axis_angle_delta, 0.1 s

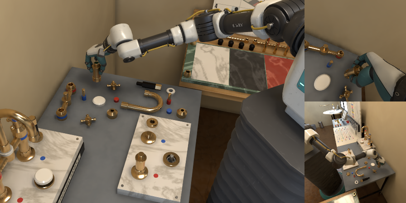R 351 -700 102, 0 -1 -100, 56 -83 1, 22, tips 16 28 124, 24 65 125, 6 65 125, -10 41 56, -22 41 51. Base. Camera 701 304 938, -39 -62 -69, -88 46 8

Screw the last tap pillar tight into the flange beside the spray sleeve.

position: 1.9 3.5 1.8; rotation: 0.03 0.03 1.00 9.1; gripper: 0.8; thumb: 0.1 1.9 -0.6; index: -0.1 -0.8 -0.3; middle: 0.0 -0.9 -0.3; ring: -0.1 0.1 0.0; little: 0.0 0.0 0.0
base: 0.0 0.0 0.0
